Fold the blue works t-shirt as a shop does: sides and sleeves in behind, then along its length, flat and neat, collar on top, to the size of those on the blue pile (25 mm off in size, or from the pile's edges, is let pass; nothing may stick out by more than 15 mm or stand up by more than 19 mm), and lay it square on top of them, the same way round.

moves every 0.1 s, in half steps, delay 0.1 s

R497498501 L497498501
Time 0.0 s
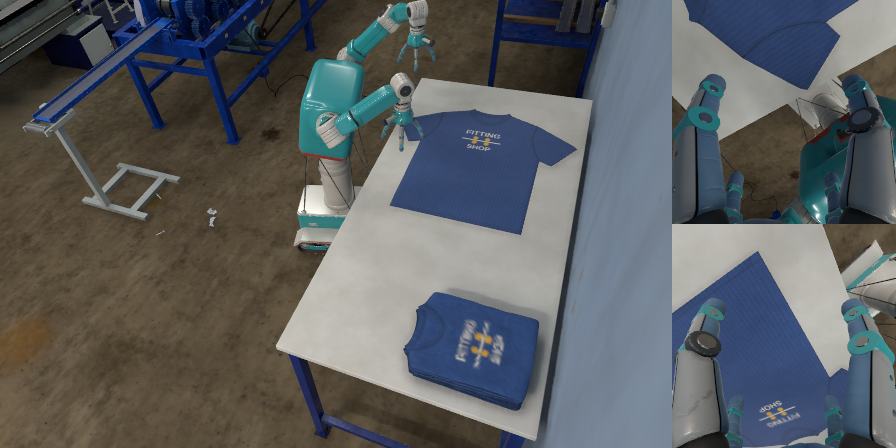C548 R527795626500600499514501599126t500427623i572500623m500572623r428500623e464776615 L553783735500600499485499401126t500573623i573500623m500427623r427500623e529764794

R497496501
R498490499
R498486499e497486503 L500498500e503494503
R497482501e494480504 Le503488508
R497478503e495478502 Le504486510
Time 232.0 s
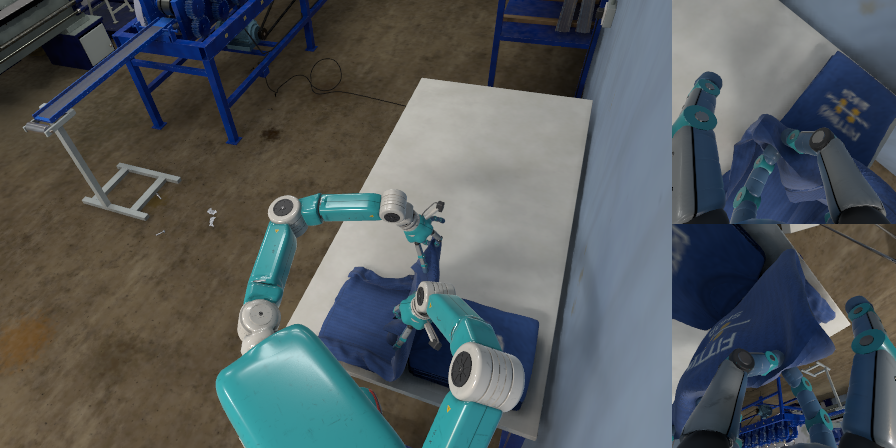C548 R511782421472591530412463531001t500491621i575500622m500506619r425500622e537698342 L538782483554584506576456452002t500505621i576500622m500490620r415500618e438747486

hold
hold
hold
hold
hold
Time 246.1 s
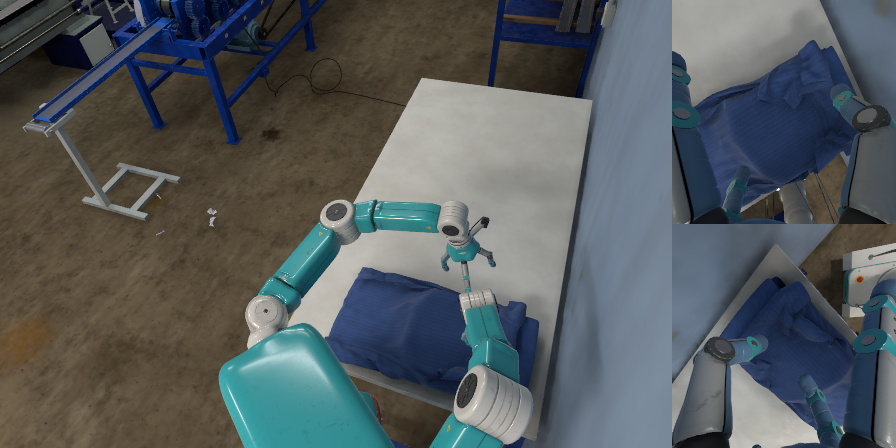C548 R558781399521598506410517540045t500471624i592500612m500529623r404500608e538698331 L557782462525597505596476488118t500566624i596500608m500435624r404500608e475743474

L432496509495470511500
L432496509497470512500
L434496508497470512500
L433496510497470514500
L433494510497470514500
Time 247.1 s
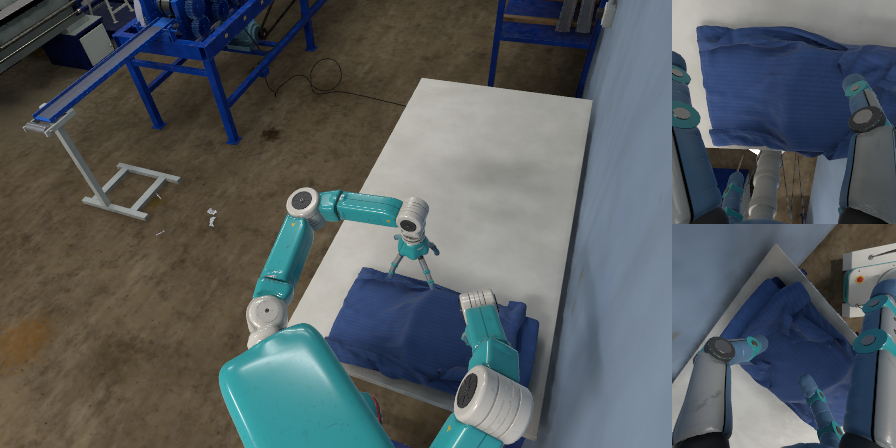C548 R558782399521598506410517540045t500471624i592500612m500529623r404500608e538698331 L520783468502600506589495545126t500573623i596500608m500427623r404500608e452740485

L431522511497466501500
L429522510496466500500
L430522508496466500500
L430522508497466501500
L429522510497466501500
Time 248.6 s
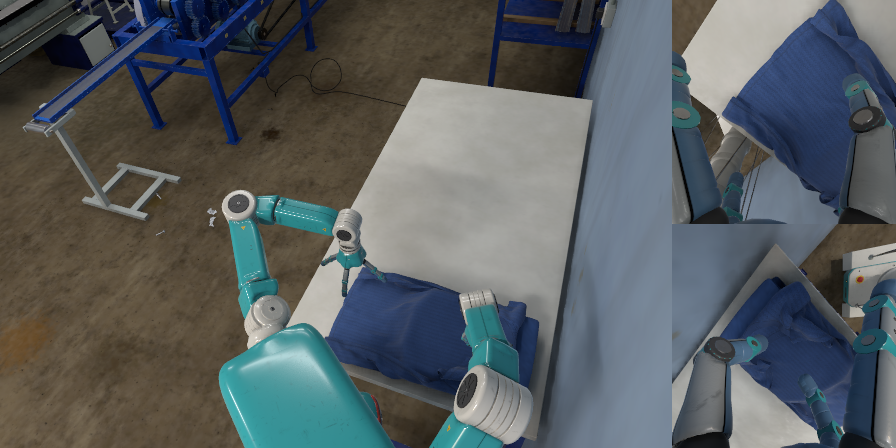C548 R558781399521598506410517540045t500471624i592500612m500529623r404500608e538698331 L478799474499600500538500593126t500573623i596500608m500427623r404500608e408738486

L503530499
L504566500
L504580500
L504578500
L503578497
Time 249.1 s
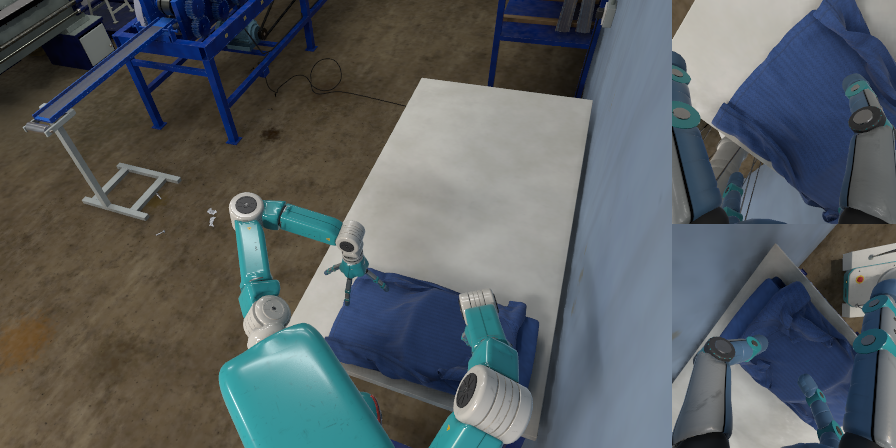C548 R558781399521598506410517540045t500471624i592500612m500529623r404500608e538698331 L479813474499600500538500592126t500573623i596500608m500427623r404500608e410743487

L503578497499500497500e519526508
L504578500e523530507
R498496499 L506576500
L504578500
L503574499
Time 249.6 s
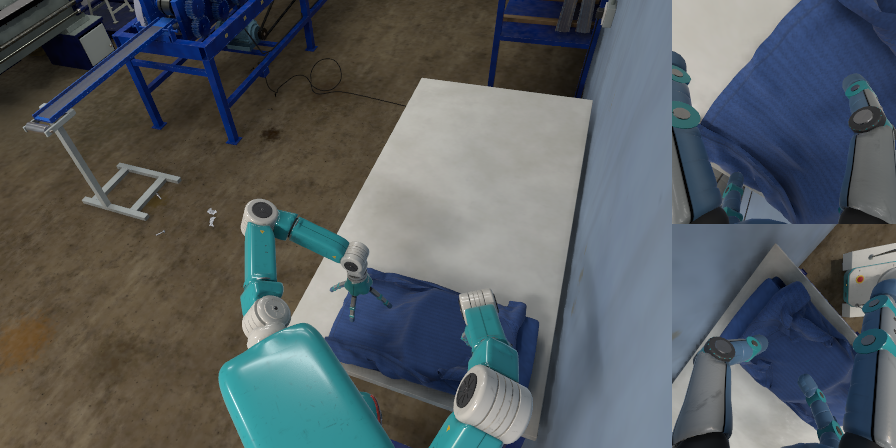C548 R558781399521598506410517540045t500471624i592500612m500529623r404500608e538697331 L481836474500600500538500592126t500573623i596500608m500427623r404500608e416752490

L501556498
L501538498
L500528500
L498526499
L498514499
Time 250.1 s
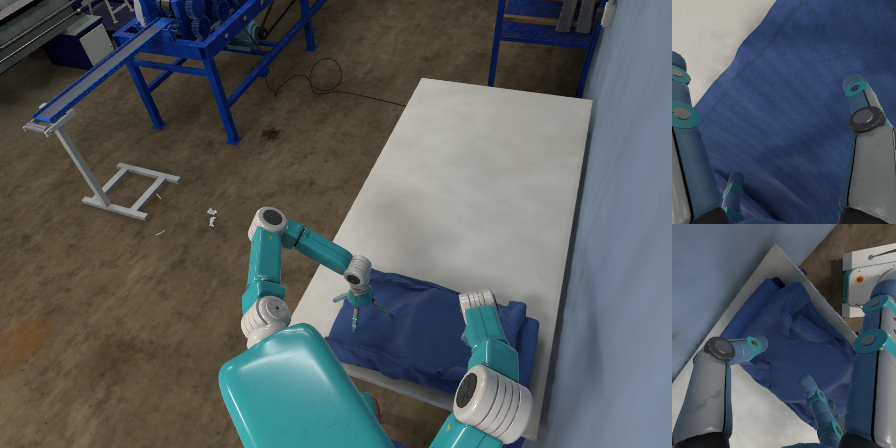C548 R558781399521598506410517540045t500471624i592500612m500529623r404500608e538697331 L481850474500600500538500592126t500573623i596500608m500427623r404500608e420761490

hold
hold
hold
L498500499
L498502499
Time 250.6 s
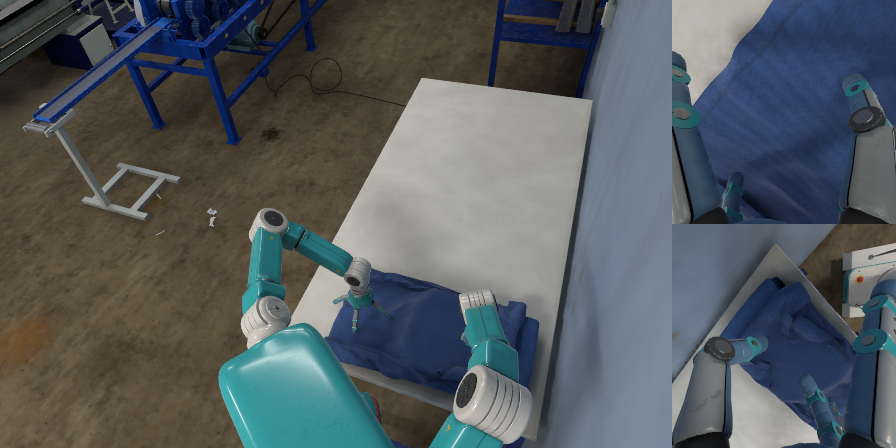C548 R558781399521598506410517540045t500471624i592500612m500529623r404500608e538697331 L481851474500600500538500592126t500573623i596500608m500427623r404500608e420762490

L501504498
L501502498
L498502499
L497502501
L490502504
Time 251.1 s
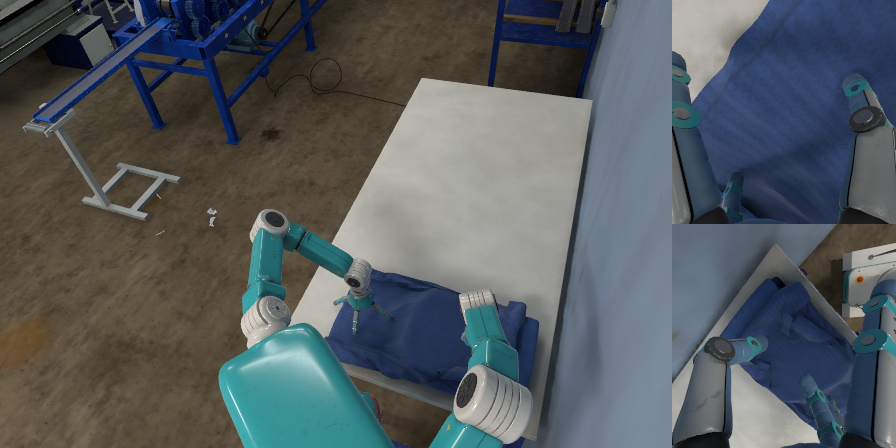C548 R558781399521598506410517540045t500471624i592500612m500529623r404500608e538697331 L481853474500600500538500592126t500573623i596500608m500427623r404500608e421763490

L480502507
L475502507
L475504509
L475502509t500499501
L472502510t500498501m500502501
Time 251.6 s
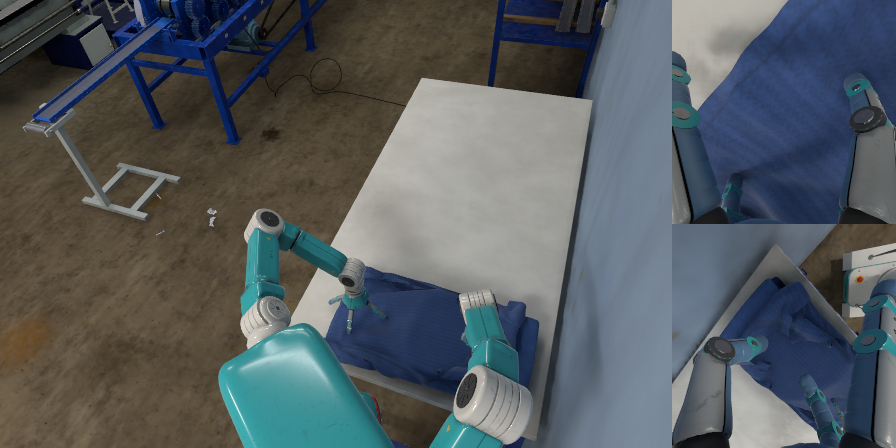C548 R558781399521598506410517540045t500471624i592500612m500529623r404500608e538697331 L476854476500600500538500592126t500574622i596500608m500425622r404500608e417762490

L472502510m500503501
L472502510t500497501
L472504510t500497501
L472504510m500504501
L472502510m500504502
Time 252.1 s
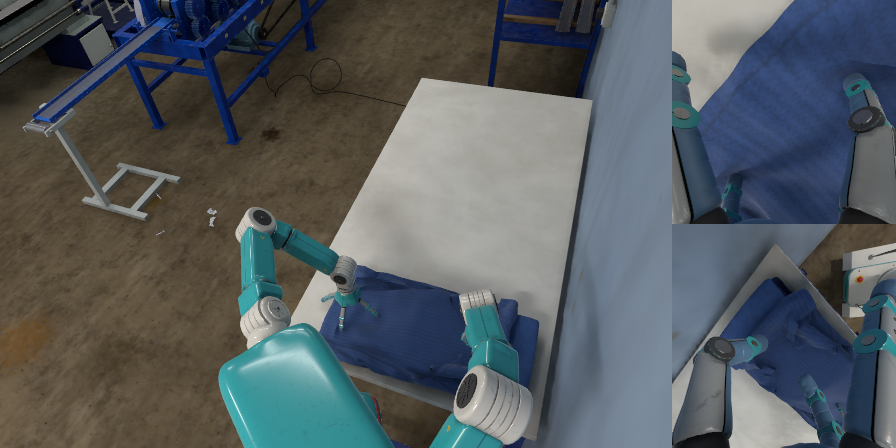C548 R558781399521598506410517540045t500471624i592500612m500529623r404500608e538697331 L470854479501600500538499592126t500574623i596500608m500426622r404500608e412759489

L470502509t500497502m500504502
L470504509m500504502
L473504508
L482504508t500496501
hold
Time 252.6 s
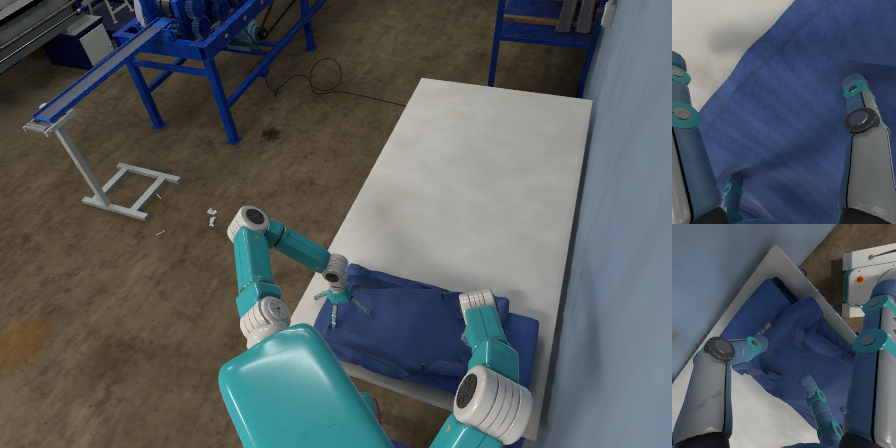C548 R558781398521598506410517540045t500471624i592500612m500529623r404500608e538697331 L464854481501600500539499592126t500574623i596500608m500426623r404500608e407756488

Lm500505502
L494504500
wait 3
L493504501m500505502
L485504505t500496501
L477504508
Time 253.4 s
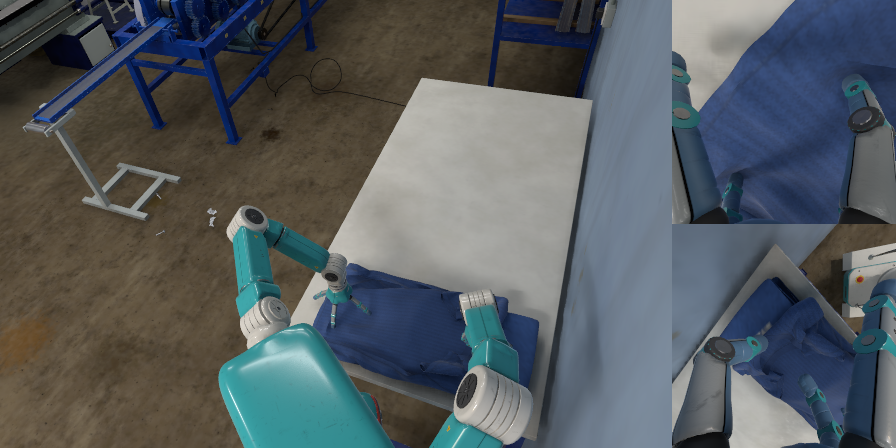C548 R558781399521598506410517540045t500471624i592500612m500529623r404500608e538697331 L464854481501600500539499592126t500573623i596500608m500427623r404500608e407756488

L473504508m500505502
L473504508t500498501
L473504508m500505502
L475504507
L483504506
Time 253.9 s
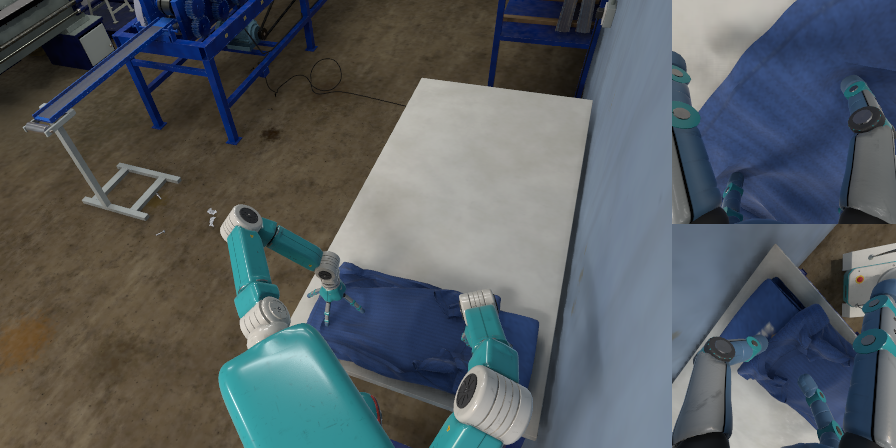C548 R558781399521598506410517540045t500471624i592500612m500529623r404500608e538697331 L458854484501600500539500592126t500572623i596500608m500427623r404500608e403753487

Lt500498501
Lt500499501
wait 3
Lt500499500
L499494502500500500500t500495500m500506500
L497474501t500488500m500512500
L497450501t500489500
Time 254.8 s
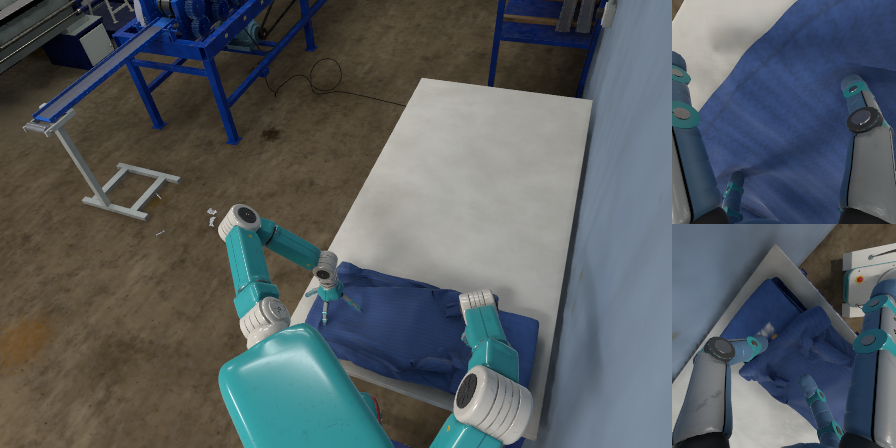C548 R558781399521598506410517540045t500471624i592500612m500529623r404500608e538698331 L457853484500600500538500592126t500571624i596500608m500430624r404500608e402752486

L498436499499500502500t500491499m500510499
L501432503t500494499m500509499
L510434519t500495500m500504500
L521436534t500499500
L524440542t500496501i498500502m500513500r502500502
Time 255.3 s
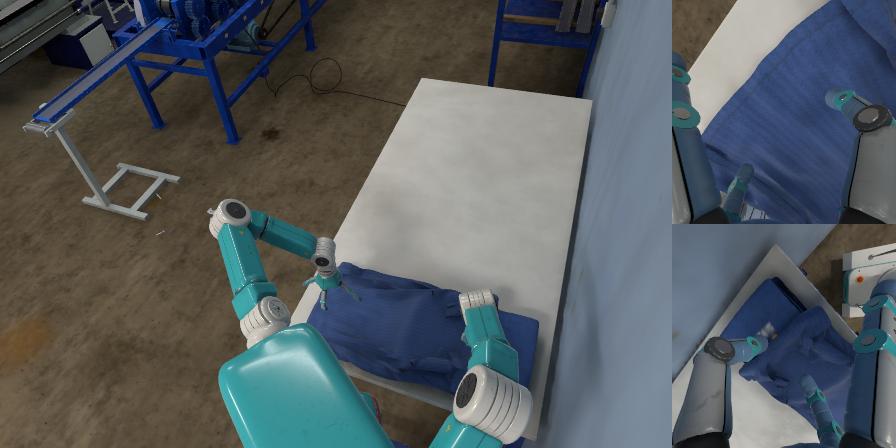C548 R558781399521598506410517540045t500471624i592500612m500529623r404500608e538697331 L458838486500600500538500592097t500556623i596500608m500445623r404500608e398744484

L525440545t500501500i501500500m500502500r500500501
L525438545t500499500m500502500
L526438543t500498500m500496500
L526438543t500498500r499500499
L526438543
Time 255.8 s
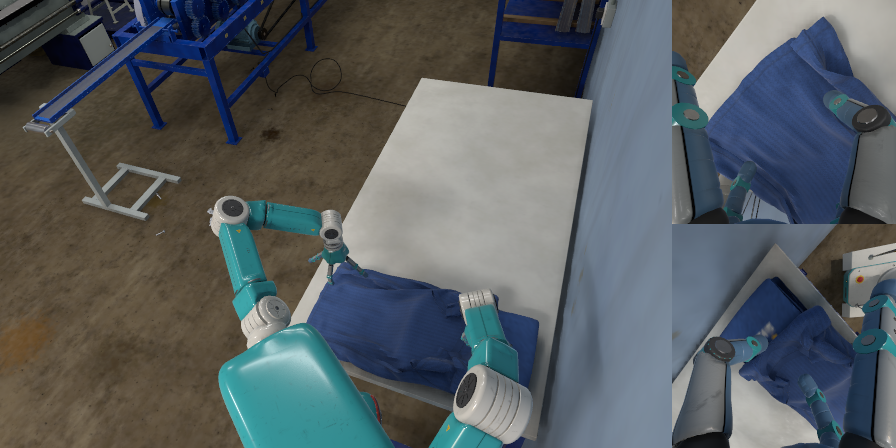C548 R558781399521598506410517540045t500471624i592500612m500529623r404500608e538697331 L465822498500600500538500592092t500554624i596500609m500449624r405500610e399741483

L526438543
L523442540502502501500
L512464522
L504486506500500500500
hold
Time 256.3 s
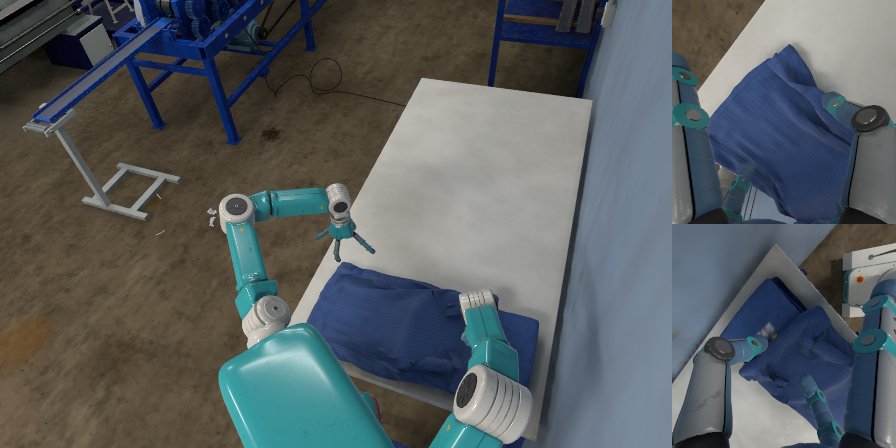C548 R558781399521598506410517540045t500471624i592500612m500529623r404500608e538697331 L471808508500600500539500592092t500553624i595500609m500448623r405500609e404741485

L498498499
hold
hold
hold
L497498501
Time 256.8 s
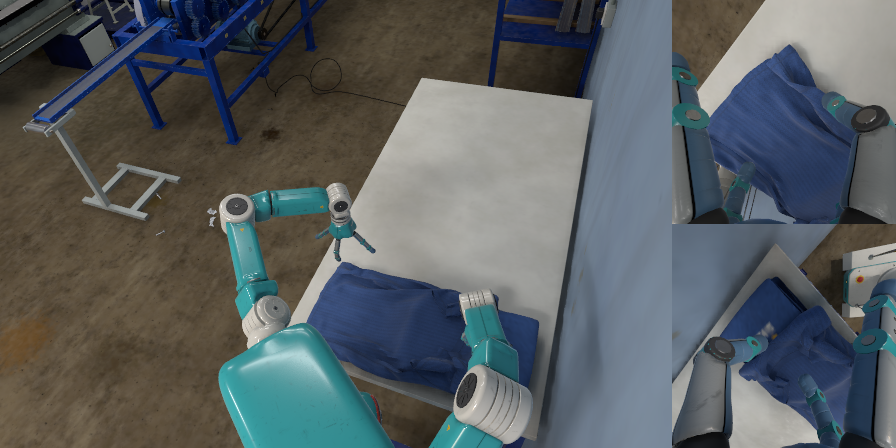C548 R558781399521598506410517540045t500471624i592500612m500529623r404500608e538697331 L471808508500600500539500592092t500553624i595500609m500448623r405500609e404741485

hold
hold
hold
L501496498
R497496501 L503496497 B500500503
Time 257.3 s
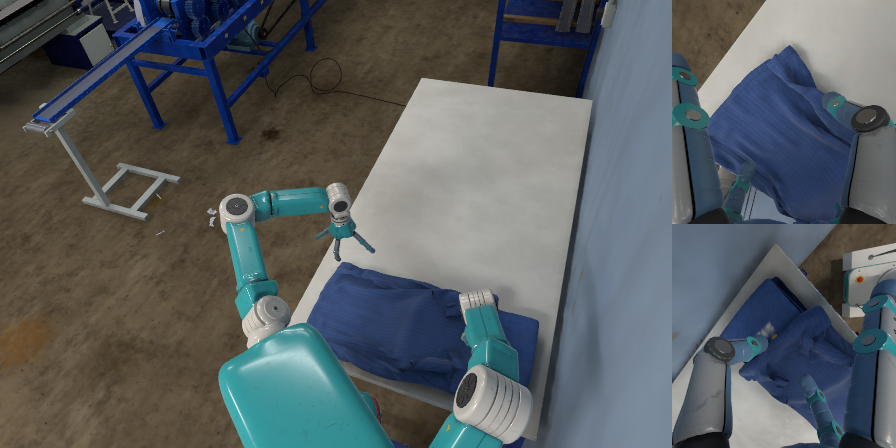C548 R558781399521598506410517540045t500471624i592500612m500529623r404500608e538697331 L471808509500600500539500592092t500553624i595500609m500448623r405500609e404741485

R497496503 L505496498500502500500 B500500506
R495498507500498500500 L507496499 B500500510
R492496510 L507496499 B500500513
R490496509500496500500 L512496498500502500500 B500501516
R492498510 L518496499500504500500 B500501518
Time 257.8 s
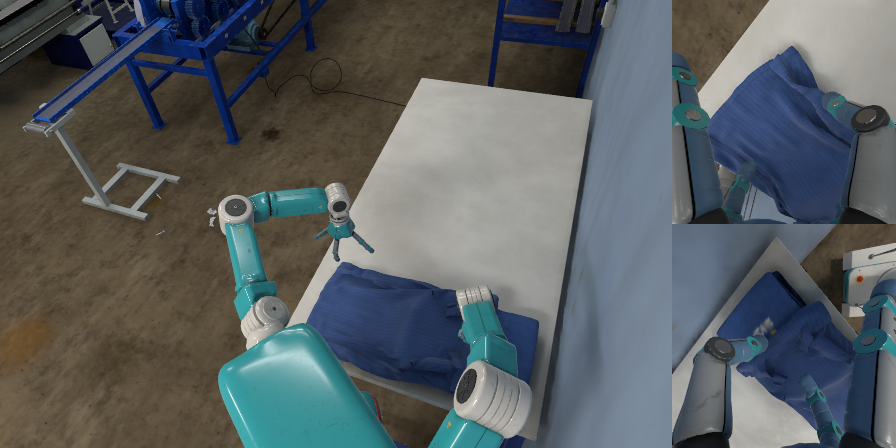C548 R556781402521598506409517537045t500471624i592500612m500529623r404500608e538698333 L469808508499600500538500593092t500553624i595500609m500448623r405500609e402742484

R494498509500498500500 L527498498501506498500 B500502519
R493498506 L531498498500506500500 B500503520
R493498506 L534496497500506500500 B500503521
R493496506501498498500 L538496498500508500500e532508511 B500504523
R493496506 L540498497500508500500e539504511 B500505523
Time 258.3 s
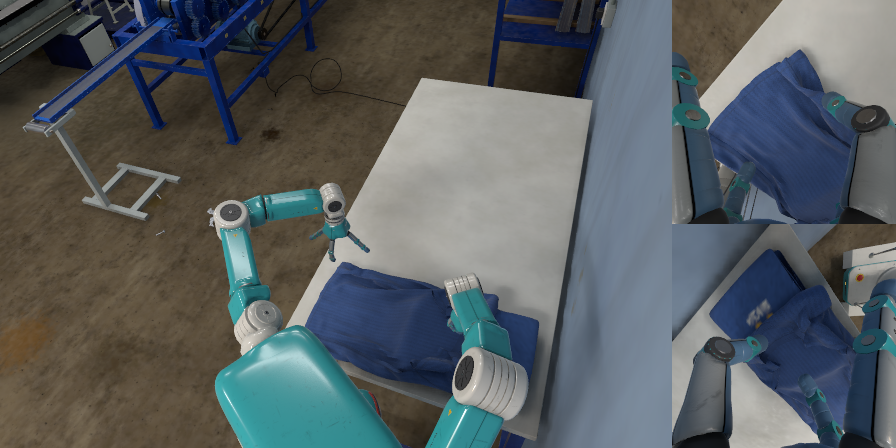C548 R551781411520598508406517529045t500471624i592500612m500529623r404500608e538699340 L466808508500600500535501593092t500553624i595500609m500448623r405500609e399745482

R494498504 L542498498502508501500e540508512 B500506523
R497498503 L544498498502508501500e540512512 B500507523
R497496501 L546496499501508498500e540512512 B499508522
L546496497501510498500e539514511 B499509519
L547496496500510500500 B498510519
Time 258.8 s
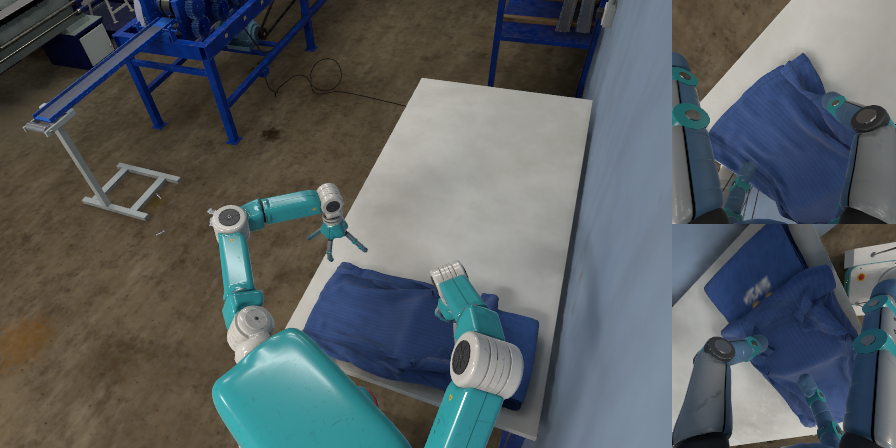C548 R545782420520597510404518520045t500471624i592500612m500529623r404500608e539699348 L465808509499600500535500594092t500553624i595500609m500448623r405500609e399747480

R499498497500502500500 L542498498500508500500 B498511516
L538496498500508500500 B498511516
L530496499500506500500 B497512513
R500496496500502500500 L529498499501506498500 B497513511
R500496494 L523496496 B497513511
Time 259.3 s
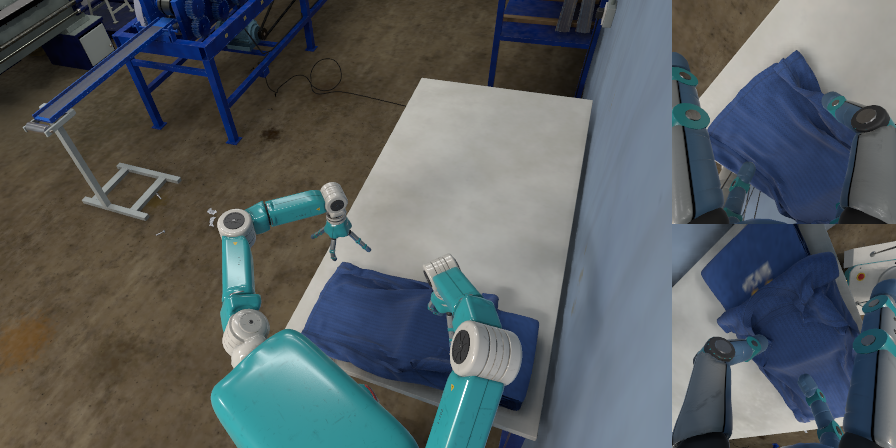C548 R541782425519598511403517515045t500471624i592500612m500529623r404500608e539699353 L468808509499600499536501593092t500553624i595500609m500448623r405500609e402750479

R502496496 L516496498500504500500 B497514506
R505498493500502500500 L516498498
R504498491 L518498499500504500500 B497515501
R502496494500502500500 L519496497 B497515502
L512496496502502501500 B497515504
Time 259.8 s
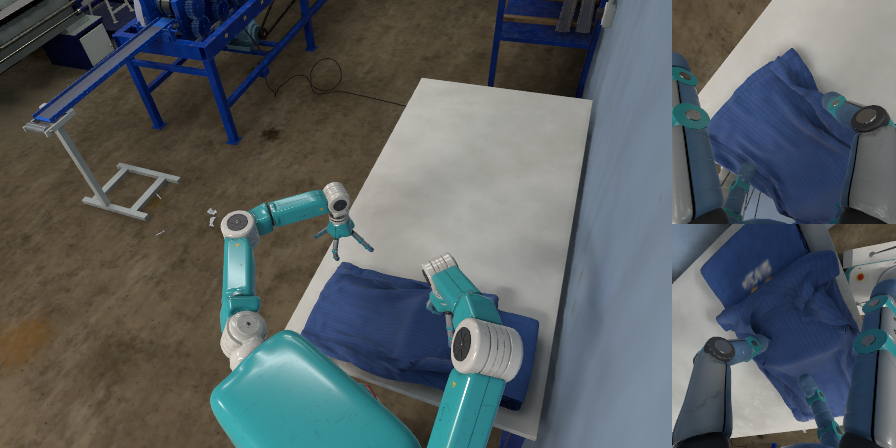C548 R541781425519598511403517514045t500471624i592500612m500529623r404500608e540699354 L470808509500600499538501593092t500553624i595500609m500448623r405500609e405751479

R497498501 L508498497502502501500 B498515506
R491498501500498500500 L507496494500502500500 B499515509
R490498503 L510496496500504500500 B499516509
R494498504 L517498494501504498500 B499516509
R495496502 L520498493501504498500 B499517511
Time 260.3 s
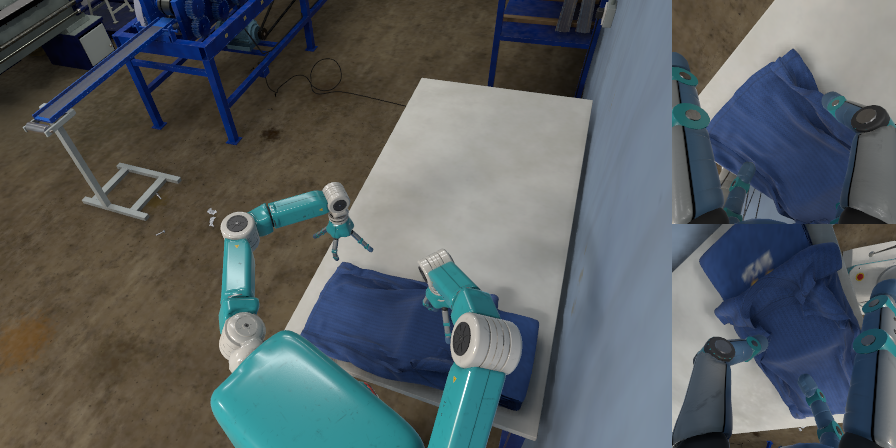C548 R539781429519598512402517511045t500471624i592500612m500529623r404500608e540699357 L469808509499600500537500593092t500553624i595500609m500448623r405500609e404752478

R492496503502498501500 L521496491500506500500 B500517514
R491496505 L523496492500506500500 B500518516
R493498506 L526498494500506500500 B500519514
R497498503 L534498490500508500500 B501520517
R493498501500498500500 L532496491500508500500 B501521518
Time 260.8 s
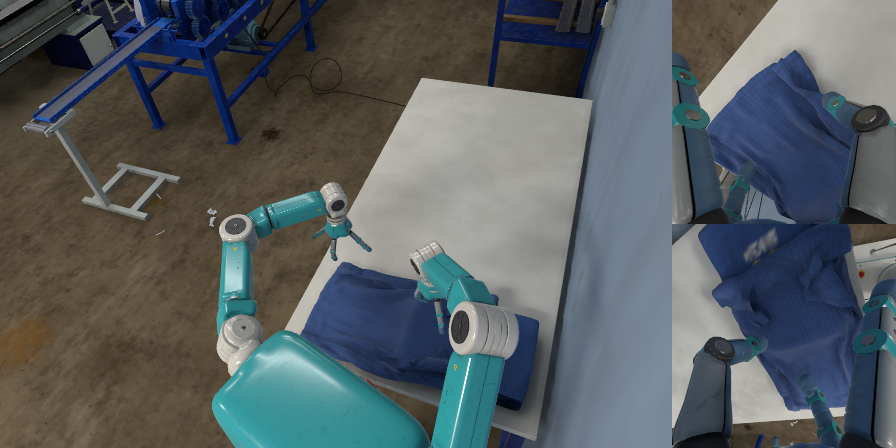C548 R534781436517598514401517504045t500471624i592500612m500529623r404500608e541699365 L467808509500600500536500593092t500553624i595500609m500448623r405500609e403753476

R492498503 L534498490500508500500 B501522515
L543498490500508500500 B501523517
R496496500 L541496491500508500500 B501524515
L543496490500510500500 B500525514
R496496500 L544496488500510500500 B500526515
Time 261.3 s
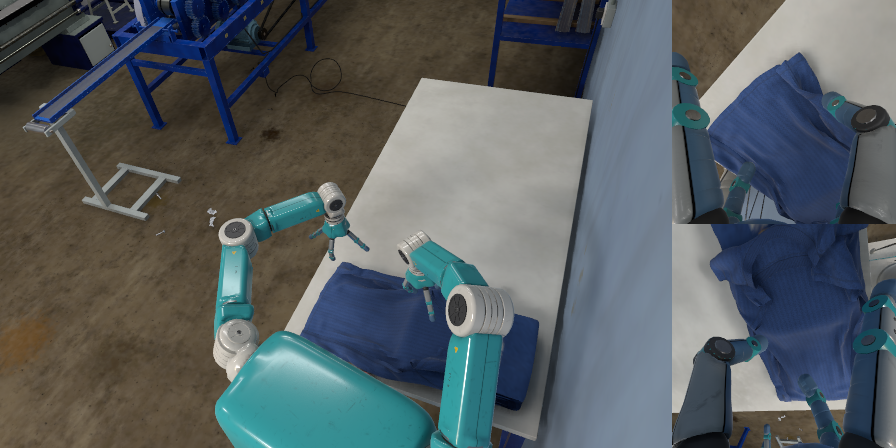C548 R527781446516598515402517493045t500471624i592500612m500529623r404500608e541700375 L466808509499600500535501594092t500553624i595500609m500448623r405500609e403754473

R494496500 L542496487500510500500 B501527517
R493498501 L538498492501510498500 B501528515
R497500501500502500500 L543500494501510498500 B500529510
R503498497 L552496489500510500500 B500530510
R498494495 L543492485502510501500 B500531515
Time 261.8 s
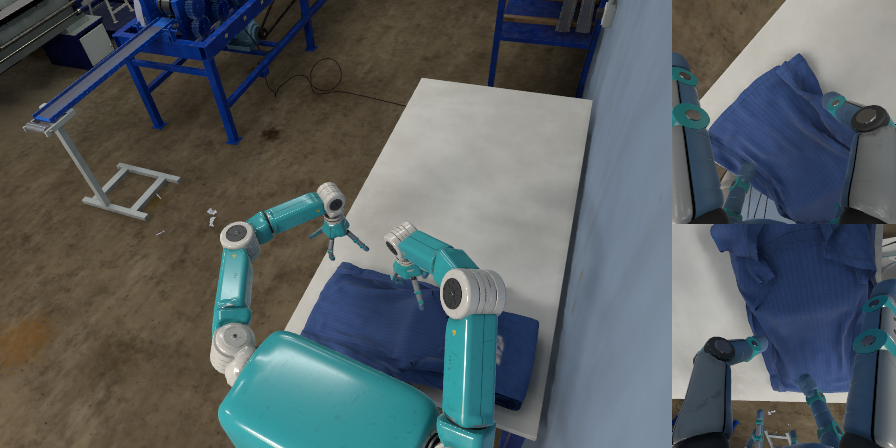C548 R519782454514598516402517486045t500471624i592500612m500529623r404500608e540701384 L466808510500600499536501593092t500553624i595500609m500448623r405500609e405755471

R491494501 L532496489500508500500 B500532511
L533500492500508500500 B501533512
R496498498 L532498491500506500500 B501533513
L529496492500506500500 B501535505
R504498495500502500500 L536496491500508500500 B500535507
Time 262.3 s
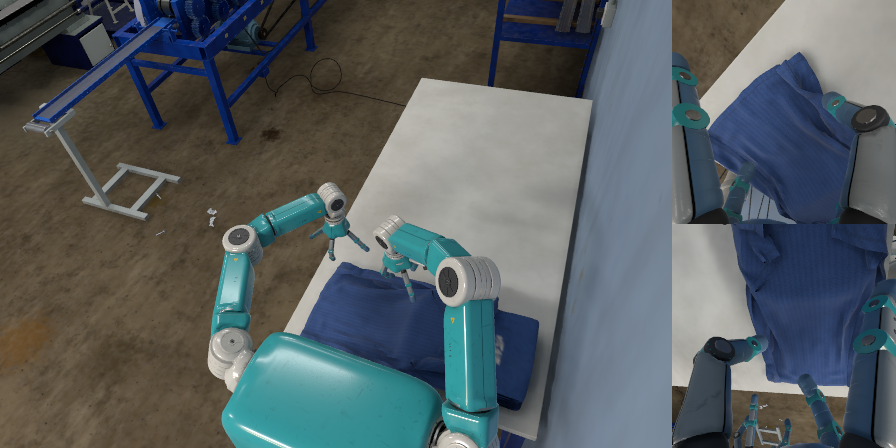C548 R512781459513598518404517478045t500471624i592500612m500529623r404500608e539701392 L467808509500600500535501593092t500553624i595500609m500448623r405500609e407755468

R502498494 L526496494503506499500 B500536507
R497496497 L518496492503504499500 B501536510
R491496501 L509498495500502500500 B501536510
R496498500 L510498496498504499500 B501537505
R504498495 L515496495500504500500 B500537504
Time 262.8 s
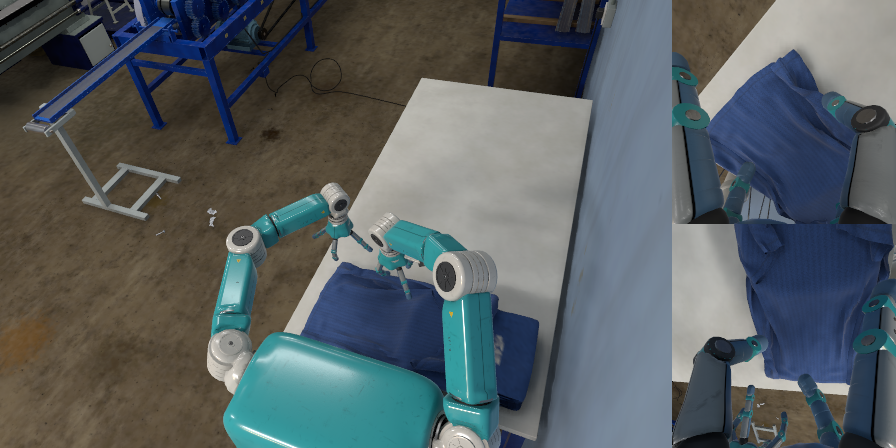C548 R509781462513598518404517476045t500471624i592500612m500529623r404500608e538701395 L469808509500600500537500593092t500553624i595500609m500448623r405500609e409755467

R506498496500502500500 L512496496 B500537503
R502496496 L506496496500502500500
L498496499
hold
hold
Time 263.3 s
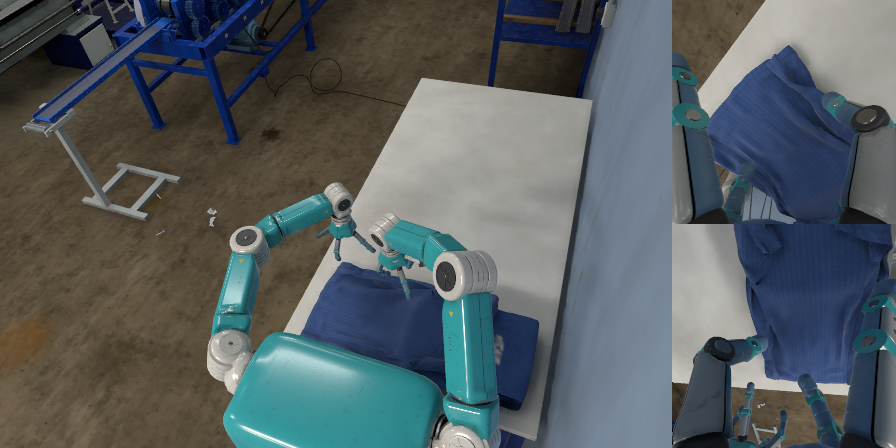C548 R510781461513598518404517476045t500471624i592500612m500529623r404500608e538701395 L471808508500600500539500592092t500553624i595500609m500448623r405500609e412755467

L502498496
R500496496 L502496496
R502496496 L505496498
R503498497
R503498499
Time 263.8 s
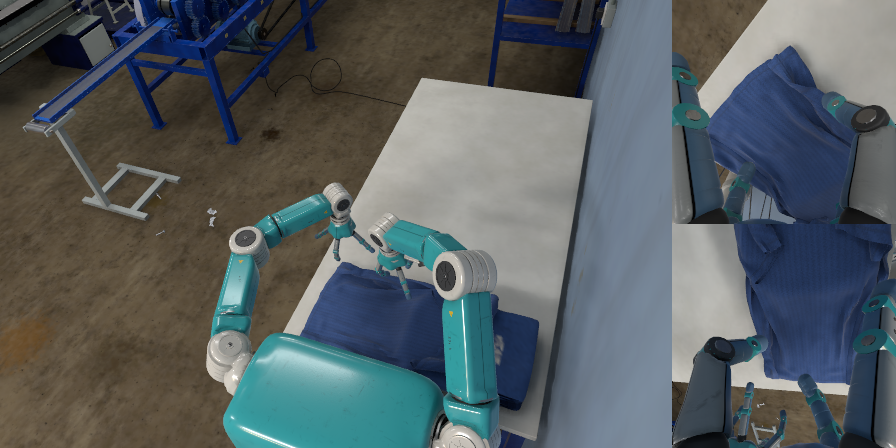C548 R509781461513598518404517476045t500471624i592500612m500529623r404500608e538700395 L470808508500600500538500592092t500553624i595500609m500448623r405500609e412755467

hold
R507504492498504499500t500508499m500494500 B500500500
R531518482497516497500t500513499m500488500
R550530473494526493500t500513500m500488500
R561534471494530493500t500511500m500488500 L503498497
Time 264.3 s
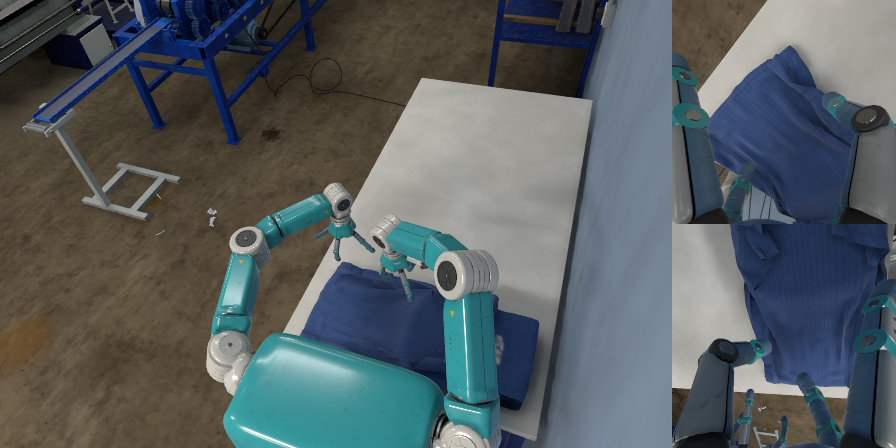C548 R511783460514598516404517478038t500475623i592500612m500527623r404500608e539700395 L470808508500600500538500592092t500553624i595500609m500448623r405500609e411755466

R563538472492530493500t500503499m500495498
R561536471493530491500t500502500m500498500e517508507
R558536470493530491500t500502499m500496498e527514509 L499496497
R559534472494530493500t500509496i502500498m500487494r503500503e527516509
R559536472494530493500t500502500i504500496m500497500r499500500e532520511
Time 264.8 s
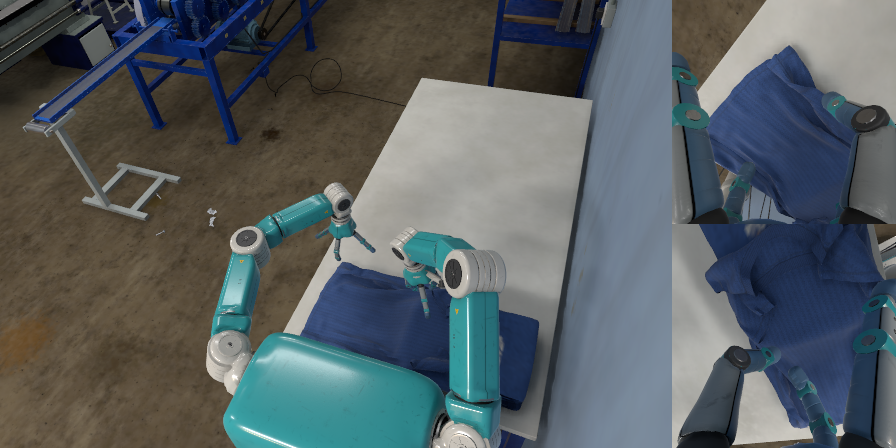C548 R530794452525597504403525507014t500487623i592500612m500515623r404500608e544702396 L471808508500600500538500592092t500553624i595500609m500448623r405500609e412755466

R559536472492530493500t500504499i503500497m500495498r501500501e532520511
R559536472492530493500t500497502i505500496m500505503r499500499e523520512
R559534472493528491500t500501499i504500496m500498499r500500499e518518509
R549528475494524493500t500497502i504500496m500503503r498500498
R526514485497514497500t500502499i502500498m500498499r499500499
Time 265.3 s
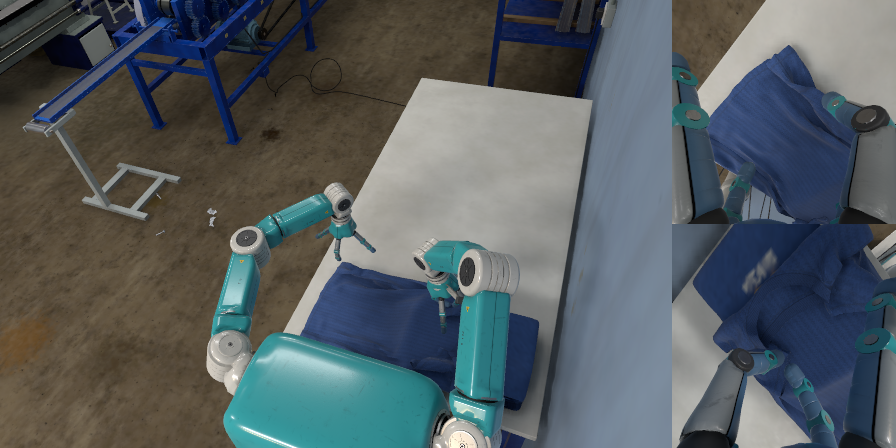C548 R547804445531595490411532532005t500491622i593500611m500509621r406500610e551707399 L471808508500600500538500592092t500553624i595500609m500448623r405500609e412755467

Rt500507497i500500499m500491495r501500500
Rt500499501i503500497m500502501r497500497
Rt500496502r497500497 L496496498
Ri504500497r497500497
R498498499r497500497
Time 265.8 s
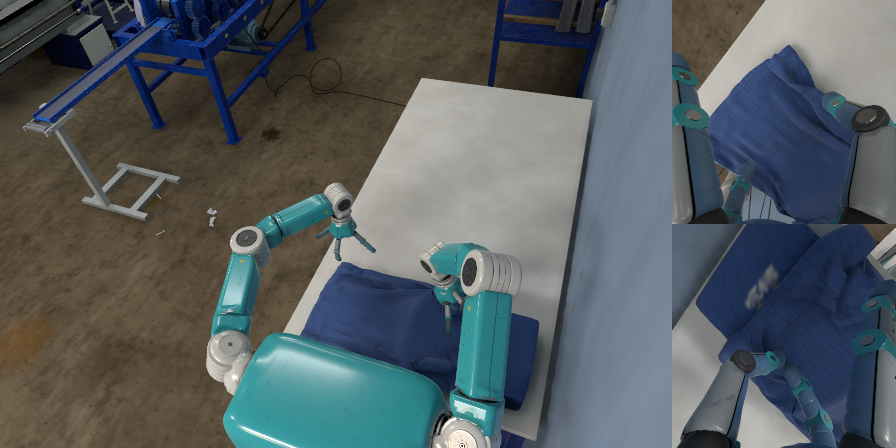C548 R550807443531594487414534537004t500491622i591500613m500509622r408500612e552708399 L471808508500600500538500592092t500553624i595500609m500448623r405500609e412755467

R499498502
Ri503500497
Ri502500498
R499498497
hold
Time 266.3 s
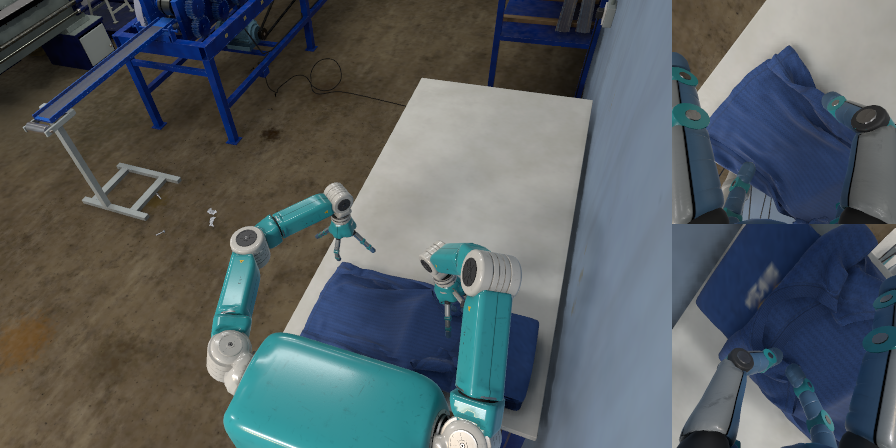C548 R550807443531594487414534537009t500489623i596500609m500511623r408500613e552708399 L471808508500600500538500592092t500553624i595500609m500448623r405500609e412755467

Rt500503500i498500501m500497500
Ri491500507r499500499
Ri491500507
Ri491500506
Ri494500504
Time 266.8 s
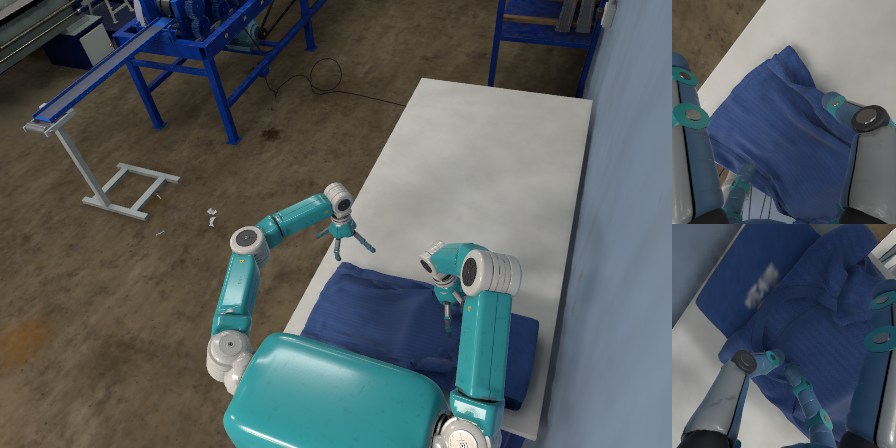C548 R550807443531594487414534537004t500492623i590500613m500509623r410500614e552708399 L471808508500600500538500592092t500553624i595500609m500448623r405500609e412755467

hold
hold
hold
hold
hold
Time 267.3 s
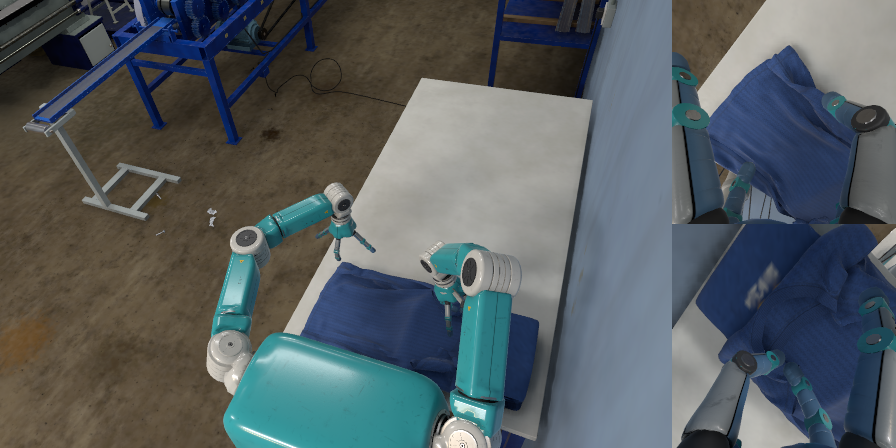C548 R550807443531594487414534537003t500492623i584500617m500509623r410500614e552708399 L471808508500600500538500592092t500553624i595500609m500448623r405500609e412755467

R509526495502498505500
R516554492505498509500
R522566489504500510500
R521564491504500510500e547542511
R519564490506500511500e551546508
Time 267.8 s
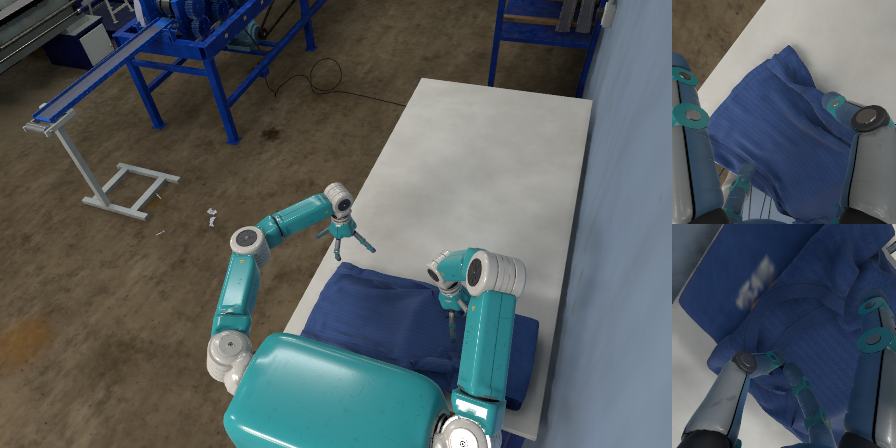C548 R553817442526596489412529537003t500492623i584500617m500508623r410500614e556713401 L471808508500600500538500592092t500553624i595500609m500448623r405500609e412755467

R521560491506500511500e536540508
R514544493
R506526496501500503500
R502518496
R502518496
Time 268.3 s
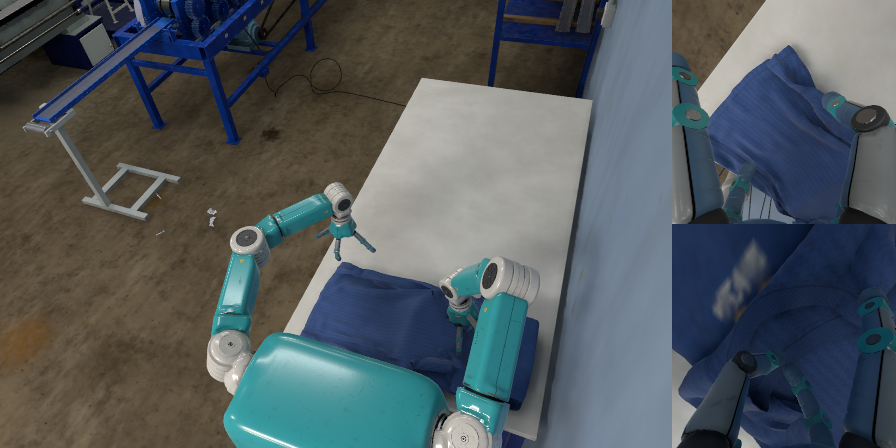C548 R557831441519598492410521538003t500492623i584500617m500508623r410500614e564722403 L471808508500600500538500592092t500553624i595500609m500448623r405500609e412755467

R501518498
R501516498
R501508498
R502502496
hold
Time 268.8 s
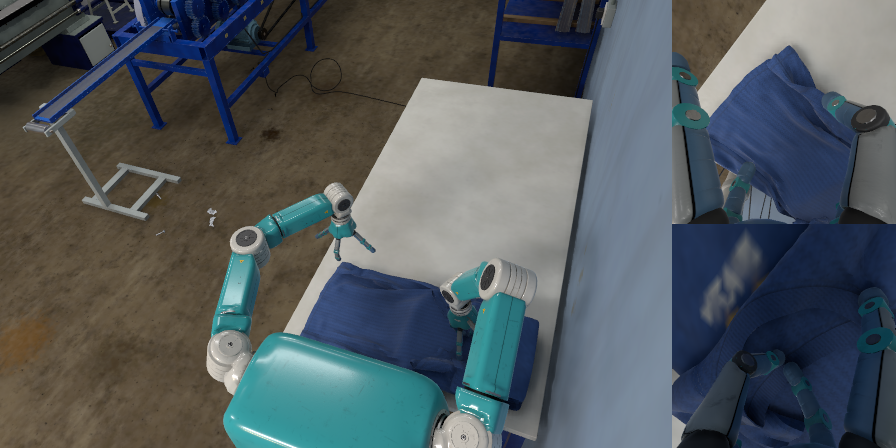C548 R558836441519598492410521538003t500492623i584500617m500508623r410500614e564725405 L471808508500600500538500592092t500553624i595500609m500448623r405500609e412755467

hold
hold
hold
hold
hold
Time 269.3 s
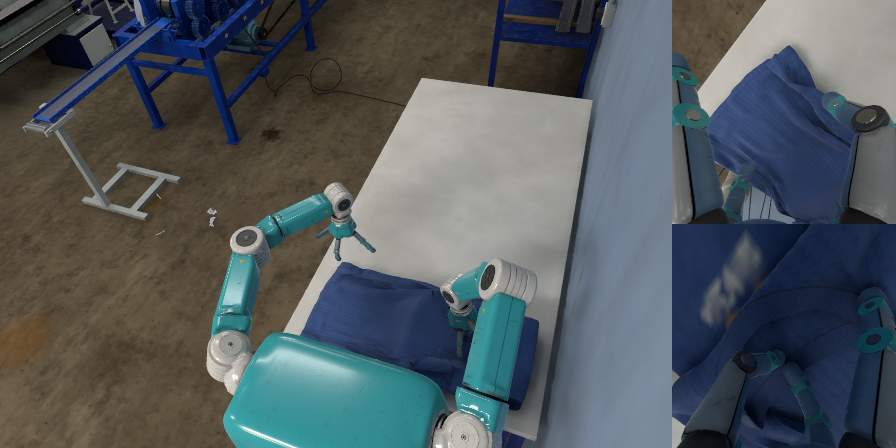C548 R558836440519598492410521538003t500492623i584500617m500508623r410500614e564725405 L471808508500600500538500592092t500553624i595500609m500448623r405500609e412755467

hold
hold
R500498500
R501500498
hold
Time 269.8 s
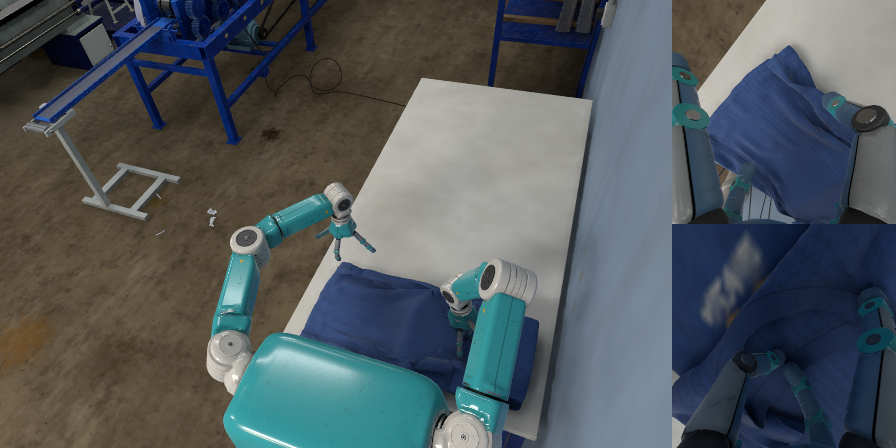C548 R558836440519598492410521538003t500492623i584500617m500508623r410500614e564725405 L471808508500600500538500592092t500553624i595500609m500448623r405500609e412755467

R499500497
R499500497
R501496498
hold
R498496499
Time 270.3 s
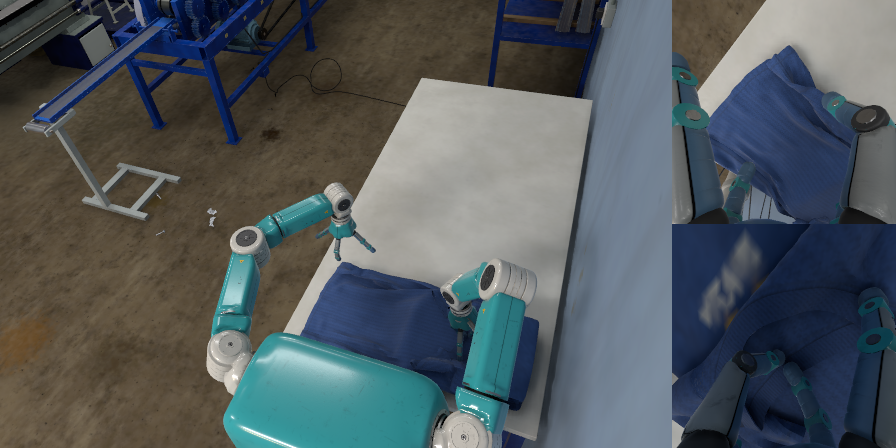C548 R558837440519598492410521538003t500492623i584500617m500508623r410500614e564726405 L471808508500600500538500592092t500553624i595500609m500448623r405500609e412755467

hold
hold
hold
R501498498
R501500498
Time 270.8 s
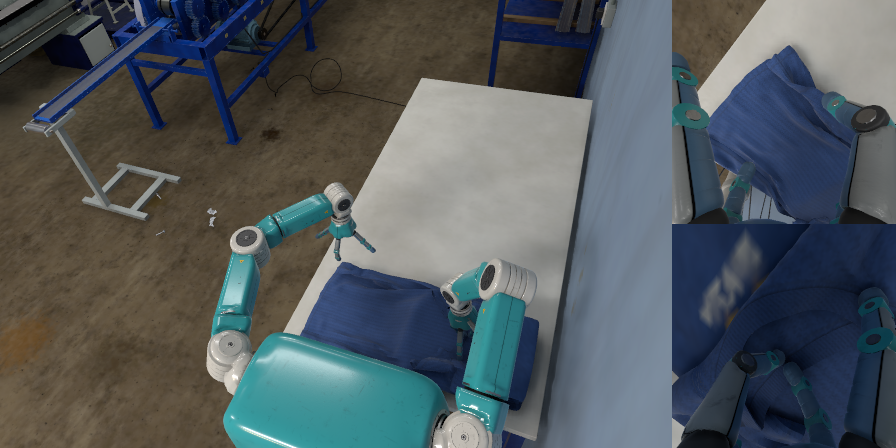C548 R558837440519598492410521538003t500492623i584500617m500508623r410500614e564726405 L471808508500600500538500592092t500553624i595500609m500448623r405500609e412755467

R501500498
R499500497
R499500497
R501500498
R501502498
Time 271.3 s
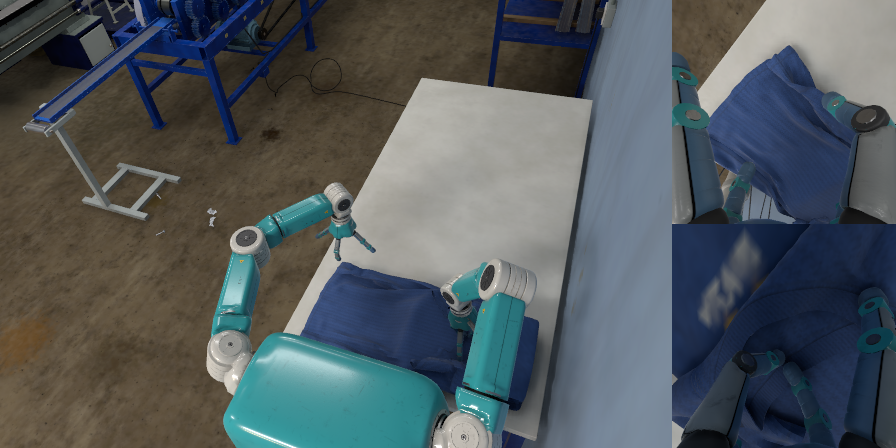C548 R558837440519598492410521538003t500492623i584500617m500508623r410500614e564726405 L471808508500600500538500592092t500553624i595500609m500448623r405500609e412755467

R501500498
hold
hold
R511500494
R522498488
R529496486
